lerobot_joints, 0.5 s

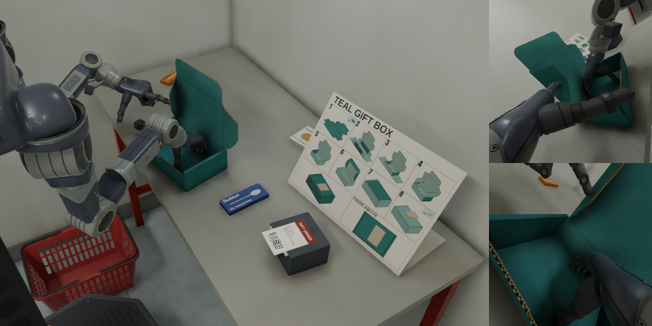R joints -60 24 37 76 -13 -57 -3, 495 74 815, 3 0 -100, 89 45 2, 90, tips 14 -8 124, 21 98 125, 3 96 124, -13 100 122, -28 100 105. L joints 43 17 -12 85 62 -89 -76, 481 258 892, 24 -29 -93, -59 71 -38, 65, tips 117 -12 62, 28 -145 95, 5 -40 64, -10 -38 58, -21 -38 55. Torso joints 634. Base. Camera -60 -914 1774, 47 59 -66, 78 -62 0
{"right_j1.pos": -60.0, "right_j2.pos": 24.1, "right_j3.pos": 36.7, "right_j4.pos": 75.5, "right_j5.pos": -12.9, "right_j6.pos": -56.8, "right_j7.pos": -3.0, "right_grip.pos": 94, "right_thumb_x.pos": 13.5, "right_thumb_y.pos": -8.3, "right_thumb_z.pos": 123.5, "right_index_x.pos": 21.2, "right_index_y.pos": 98.3, "right_index_z.pos": 125.0, "right_middle_x.pos": 2.8, "right_middle_y.pos": 96.1, "right_middle_z.pos": 124.5, "right_ring_x.pos": -12.7, "right_ring_y.pos": 99.9, "right_ring_z.pos": 121.5, "right_little_x.pos": -27.7, "right_little_y.pos": 99.7, "right_little_z.pos": 104.8, "left_j1.pos": 43.2, "left_j2.pos": 17.0, "left_j3.pos": -12.0, "left_j4.pos": 85.0, "left_j5.pos": 61.7, "left_j6.pos": -88.7, "left_j7.pos": -75.5, "left_grip.pos": 68, "left_thumb_x.pos": 117.2, "left_thumb_y.pos": -12.2, "left_thumb_z.pos": 62.5, "left_index_x.pos": 27.6, "left_index_y.pos": -144.9, "left_index_z.pos": 94.6, "left_middle_x.pos": 5.5, "left_middle_y.pos": -39.9, "left_middle_z.pos": 63.9, "left_ring_x.pos": -9.6, "left_ring_y.pos": -37.5, "left_ring_z.pos": 58.5, "left_little_x.pos": -20.9, "left_little_y.pos": -38.0, "left_little_z.pos": 54.6, "t1.pos": 633.8, "forward.pos": 0.0, "left.pos": 0.0, "turn_left.pos": 0.0}

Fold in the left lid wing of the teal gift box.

{"right_j1.pos": -59.9, "right_j2.pos": 23.4, "right_j3.pos": 36.9, "right_j4.pos": 74.0, "right_j5.pos": -12.2, "right_j6.pos": -55.3, "right_j7.pos": -3.4, "right_grip.pos": 92, "right_thumb_x.pos": 14.6, "right_thumb_y.pos": -4.2, "right_thumb_z.pos": 125.1, "right_index_x.pos": 21.2, "right_index_y.pos": 98.3, "right_index_z.pos": 125.0, "right_middle_x.pos": 3.7, "right_middle_y.pos": 99.1, "right_middle_z.pos": 125.5, "right_ring_x.pos": -12.8, "right_ring_y.pos": 99.3, "right_ring_z.pos": 121.3, "right_little_x.pos": -27.8, "right_little_y.pos": 99.3, "right_little_z.pos": 105.2, "left_j1.pos": 39.2, "left_j2.pos": 10.4, "left_j3.pos": -13.5, "left_j4.pos": 92.6, "left_j5.pos": 56.4, "left_j6.pos": -77.7, "left_j7.pos": -66.7, "left_grip.pos": 63, "left_thumb_x.pos": 117.2, "left_thumb_y.pos": -12.7, "left_thumb_z.pos": 62.3, "left_index_x.pos": 26.5, "left_index_y.pos": -134.5, "left_index_z.pos": 106.7, "left_middle_x.pos": 5.5, "left_middle_y.pos": -39.7, "left_middle_z.pos": 64.1, "left_ring_x.pos": -10.4, "left_ring_y.pos": -38.2, "left_ring_z.pos": 58.6, "left_little_x.pos": -21.3, "left_little_y.pos": -38.2, "left_little_z.pos": 54.6, "t1.pos": 633.0, "forward.pos": 0.0, "left.pos": 0.0, "turn_left.pos": 0.0}
